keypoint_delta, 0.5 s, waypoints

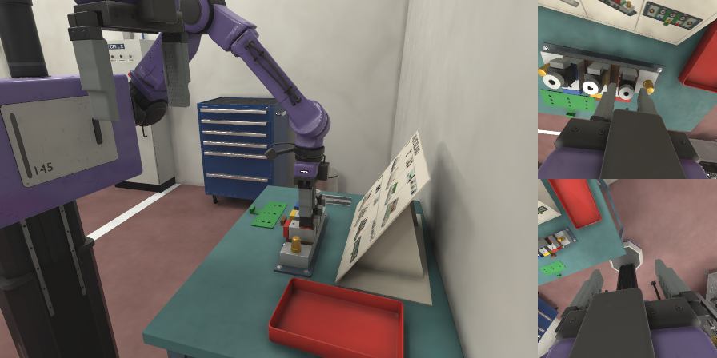R -138 43 369, 0 100 0, -47 0 -88, 94. L 87 339 708, 0 100 0, -30 0 -95, 40. Base. Camera 468, -1 35 94, 100 2 0

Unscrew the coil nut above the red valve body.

R500499500 L500504502499500500501500500 B500500500
